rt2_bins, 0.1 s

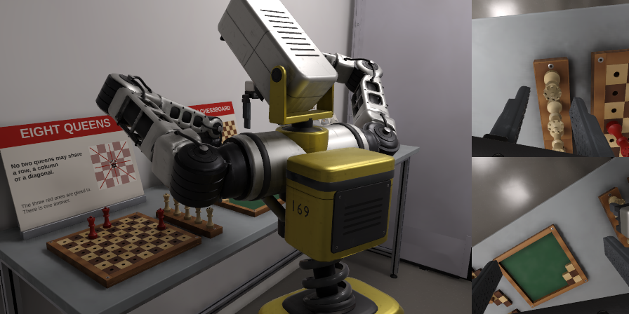R 387 -155 314, 0 0 -100, 0 100 0, 110. L 403 18 105, -1 0 -100, 0 100 0, 44. Base. Camera -553 506 488, 83 -50 -23, -51 -86 0

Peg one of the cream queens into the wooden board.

0 128 128 128 128 128 128 0 128 129 118 128 128 128 153 128 128 128
